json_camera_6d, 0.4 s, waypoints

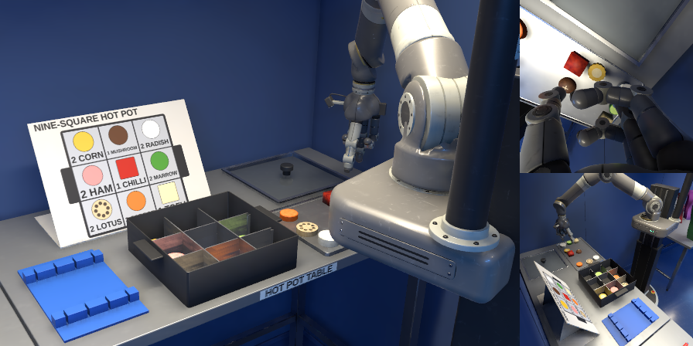R 271 -55 1693, -1 91 40, 43 -36 83, 76, tips 0 -85 177, 30 -26 118, 0 14 190, -30 -25 119. Base. Camera 725, 3 -92 -38
{"arm": {"position": [0.271, -0.055, 1.693], "rotation": [-0.903, -0.185, 0.388, 0.430, -0.359, 0.828], "gripper": 0.076, "thumb": [0.000, -0.085, 0.177], "index": [0.030, -0.026, 0.118], "middle": [0.000, 0.014, 0.190], "ring": [-0.030, -0.025, 0.119]}, "base": [0.000, 0.000, 0.000]}

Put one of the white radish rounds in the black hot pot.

{"arm": {"position": [0.345, -0.062, 1.749], "rotation": [-0.972, -0.114, 0.205, 0.234, -0.402, 0.885], "gripper": 0.080, "thumb": [0.000, -0.089, 0.176], "index": [0.031, -0.026, 0.118], "middle": [0.000, 0.015, 0.190], "ring": [-0.030, -0.026, 0.120]}, "base": [0.000, 0.000, 0.000]}
